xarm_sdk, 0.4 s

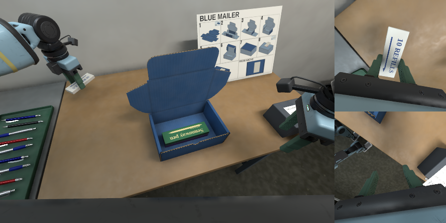R 351 -318 987, 0 1 -100, 90 -44 -1, 61. L 622 360 940, 0 0 -100, -46 -89 0, 39. Base. Head -1 52. Camera 183 -1 1317, 61 -1 -79, -1 -100 0
right.set_servo_cartesian([351.2, -317.9, 987.4, -179.7, -0.2, 63.7])
right.set_gripper_position(472)
left.set_servo_cartesian([622.1, 359.6, 940.3, 179.7, 0.2, -27.4])
left.set_gripper_position(300)
base.move(0.0, 0.0, 0.0)
head.move(-0.7, 52.2)

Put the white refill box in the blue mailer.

right.set_servo_cartesian([351.0, -318.0, 987.5, -179.7, -0.2, 63.7])
left.set_servo_cartesian([604.4, 320.7, 957.9, 179.5, -0.1, -59.5])
left.set_gripper_position(203)
base.move(0.0, -0.1, 0.0)
